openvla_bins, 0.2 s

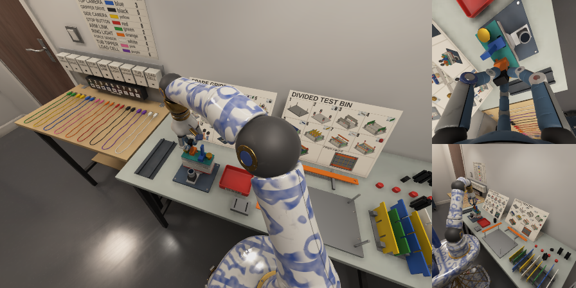R -102 -4 675, 6 60 80, -98 17 -5, 16, tips 0 -16 147, 13 8 147, -15 9 147. Base. Camera 1477, 0 -67 -75

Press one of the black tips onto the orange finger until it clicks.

128 128 128 128 128 128 25 128 128 128 128 128 128 129 127 128 128 128 128
